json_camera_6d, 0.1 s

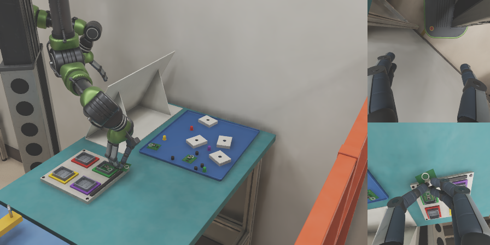R -202 124 1259, -7 85 52, -63 37 -69, 5, tips 0 -11 145, 12 12 147, -12 10 146. L -438 -199 1822, 12 85 51, -99 14 -1, 126, tips 0 75 145, 12 -74 147, -12 -74 147. Base. Camera 1695, 1 -86 -50
{"right": {"position": [-0.202, 0.124, 1.259], "rotation": [0.776, 0.374, -0.509, -0.627, 0.368, -0.686], "gripper": 0.005, "thumb": [0.000, -0.011, 0.145], "index": [0.012, 0.012, 0.147], "middle": [-0.012, 0.010, 0.146]}, "left": {"position": [-0.438, -0.199, 1.822], "rotation": [0.080, 0.503, -0.860, -0.990, 0.141, -0.010], "gripper": 0.126, "thumb": [0.000, 0.075, 0.145], "index": [0.012, -0.074, 0.147], "middle": [-0.012, -0.074, 0.147]}, "base": [0.000, 0.000, 0.000]}

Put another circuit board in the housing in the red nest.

{"right": {"position": [-0.265, 0.111, 1.296], "rotation": [0.753, 0.393, -0.528, -0.654, 0.352, -0.670], "gripper": 0.002, "thumb": [0.000, -0.010, 0.144], "index": [0.012, 0.009, 0.146], "middle": [-0.012, 0.009, 0.146]}, "left": {"position": [-0.438, -0.199, 1.822], "rotation": [0.080, 0.503, -0.861, -0.990, 0.141, -0.009], "gripper": 0.126, "thumb": [0.000, 0.075, 0.145], "index": [0.012, -0.074, 0.147], "middle": [-0.012, -0.074, 0.147]}, "base": [0.000, 0.000, 0.000]}
